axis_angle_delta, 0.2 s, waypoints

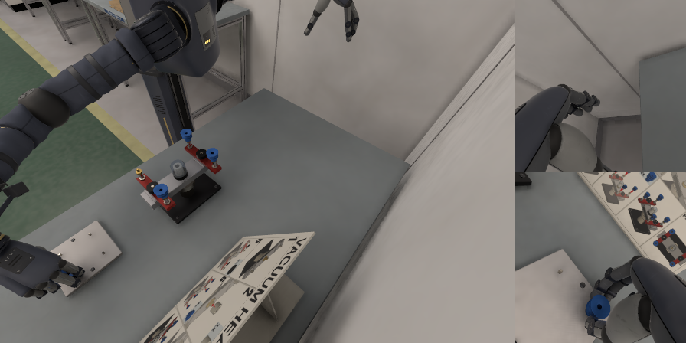R 65 -783 28, 0 0 -100, 99 -11 0, 20, tips 15 29 124, 24 64 125, 6 63 125, -9 40 60, -21 39 54. L 523 -84 312, 0 0 -100, -100 0 0, 96, tips 15 12 123, 21 -106 124, 4 -106 125, -13 -107 122, -28 -104 102. Base. Camera 487 -830 587, -12 61 -78, 97 23 3

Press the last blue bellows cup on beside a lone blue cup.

right position: 0.0 0.0 0.0; gripper: 0.5; thumb: 0.1 1.8 -0.5; index: -0.2 -1.0 -0.3; middle: 0.0 -0.9 -0.4; ring: 0.0 0.0 -0.2; little: 0.0 0.0 -0.1
left position: 0.0 0.0 0.0
base: 0.0 0.0 0.0
